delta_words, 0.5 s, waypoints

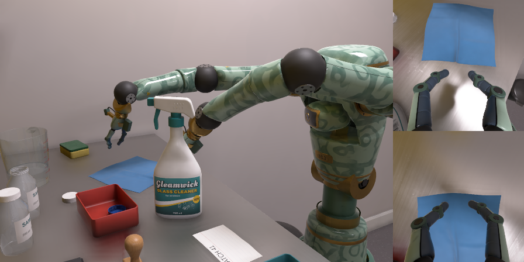R -249 334 997, -30 93 20, 55 0 84, 26, tips 0 -19 96, 0 18 97. L -66 331 865, -55 76 35, 55 0 84, 25, tips 0 18 96, 0 -18 97. Camera 405, 0 28 96, 100 1 0

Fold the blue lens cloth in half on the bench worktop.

R left 3 down 53 near 4 tipaway 1 ccw 3 tipleft 1 open 1t500500500i500500500 L left 35 down 54 away 29 tipaway 4 ccw 9 tipleft 6 open 1t500501500i500500500
